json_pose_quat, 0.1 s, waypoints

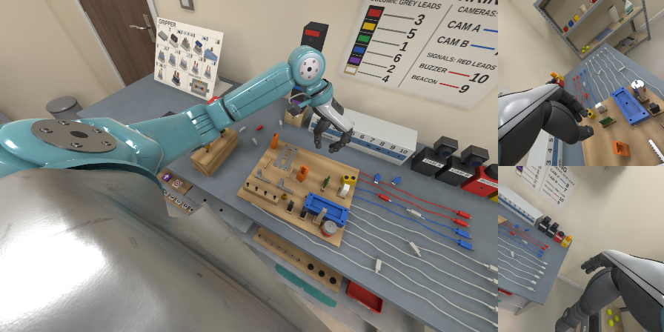R 369 -449 405, 0 0 -100, 100 0 0, 96, tips 15 -12 123, 21 106 124, 4 106 125. L 507 161 187, 0 0 -100, -46 89 0, 19, tips 15 -30 125, 21 -64 126, 4 -64 126. Base. Head 45 52. Camera 98 53 570, 43 43 -79, 71 -71 0
{"right": {"position": [0.369, -0.449, 0.405], "rotation": [0.000, 0.707, 0.707, -0.001], "gripper": 0.096, "thumb": [0.015, -0.012, 0.123], "index": [0.021, 0.106, 0.124], "middle": [0.004, 0.106, 0.125]}, "left": {"position": [0.507, 0.161, 0.187], "rotation": [0.000, -0.234, 0.972, 0.001], "gripper": 0.019, "thumb": [0.015, -0.030, 0.125], "index": [0.021, -0.064, 0.126], "middle": [0.004, -0.064, 0.126]}, "base": [0.000, 0.000, 0.000], "head": [0.785, 0.912]}

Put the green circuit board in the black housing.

{"right": {"position": [0.369, -0.448, 0.405], "rotation": [0.000, 0.707, 0.707, 0.000]}, "left": {"position": [0.512, 0.142, 0.165], "rotation": [0.003, -0.249, 0.969, 0.000], "thumb": [0.015, -0.029, 0.125]}, "head": [0.781, 0.912]}
